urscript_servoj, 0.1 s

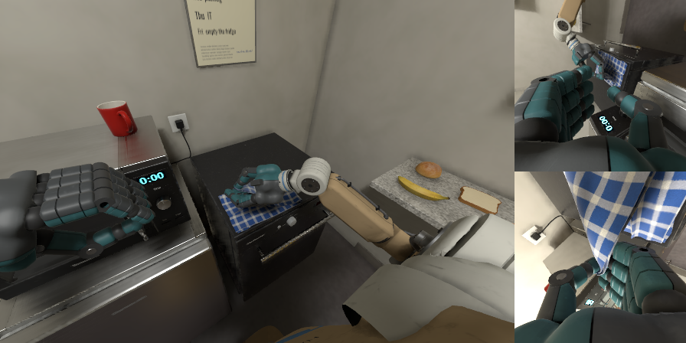R joints -1 41 136 49 -64 -138, 491 -220 144, 71 44 -55, -70 33 -63, 0, tips 0 -12 180, 43 7 184, 14 7 184, -14 7 184, -43 7 184. L joints 32 34 132 94 -91 -12, 391 48 310, 8 -85 -52, -10 51 -86, 26, tips 0 27 180, 43 -24 183, 14 -24 183, -14 -24 183, -43 -24 183. Torso joints 516. Head -31 39. Camera 96 -46 576, 66 -40 -63, -52 -85 0
servoj([-0.0218, 0.7207, 2.3762, 0.8550, -1.1245, -2.4089]) # right
rq_move(255) # right
set_thumb([0.000, -0.012, 0.180]) # right
set_index([0.043, 0.007, 0.184]) # right
set_middle([0.014, 0.007, 0.184]) # right
set_ring([-0.014, 0.007, 0.184]) # right
set_little([-0.043, 0.007, 0.184]) # right
servoj([0.5665, 0.5916, 2.3111, 1.6334, -1.5827, -0.2050]) # left
rq_move(213) # left
set_thumb([0.000, 0.027, 0.180]) # left
set_index([0.043, -0.024, 0.183]) # left
set_middle([0.014, -0.024, 0.183]) # left
set_ring([-0.014, -0.024, 0.183]) # left
set_little([-0.043, -0.024, 0.183]) # left
set_torso([0.516])
set_head([-0.5492, 0.6814])

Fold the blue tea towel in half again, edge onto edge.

servoj([-0.0364, 0.6319, 2.3893, 0.8278, -1.2175, -2.5248]) # right
set_thumb([0.000, 0.011, 0.168]) # right
set_index([0.043, -0.003, 0.179]) # right
set_middle([0.014, -0.003, 0.179]) # right
set_ring([-0.014, -0.003, 0.179]) # right
set_little([-0.043, -0.003, 0.179]) # right
rq_move(212) # left
set_thumb([0.000, 0.028, 0.180]) # left
set_middle([0.014, -0.025, 0.183]) # left
set_ring([-0.014, -0.025, 0.183]) # left
set_head([-0.5480, 0.6811])
